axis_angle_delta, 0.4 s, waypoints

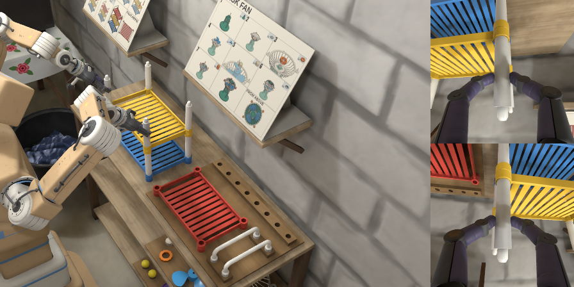R 516 -58 261, 66 10 -75, -14 99 2, 16, tips 0 -16 145, 0 17 146. L 508 245 259, 65 -6 -75, 8 100 -1, 16, tips 0 16 144, 0 -16 146. Base. Camera -112 -1355 1528, 43 59 -68, 83 -55 4

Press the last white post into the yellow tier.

right position: 0.0 0.0 -0.4; rotation: -0.29 -0.65 -0.70 0.9; gripper: 1.7; thumb: 0.0 -0.2 0.0; index: 0.0 0.2 0.0
left position: 0.0 0.1 -0.3; rotation: 0.87 -0.06 0.50 0.2; gripper: 1.7; thumb: 0.0 0.2 0.0; index: 0.0 -0.2 0.0
base: 0.0 0.1 0.0
